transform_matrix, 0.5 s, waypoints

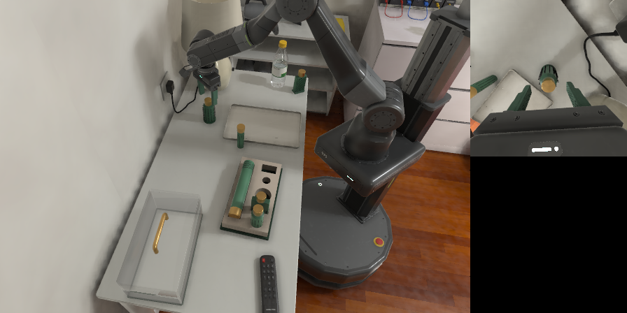R 403 -493 123, 0 0 -100, 9 -100 0, 72. Base. Camera 866 370 945, -36 -52 -77, -83 56 1
matrix: 0.996 0.086 -0.002 0.403 0.086 -0.996 0.000 -0.493 -0.002 0.000 -1.000 0.123; gripper: 0.072
base: 0.000 0.000 0.000

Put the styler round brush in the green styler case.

matrix: 0.996 0.086 -0.009 0.403 0.086 -0.996 -0.005 -0.493 -0.010 0.004 -1.000 0.075; gripper: 0.066
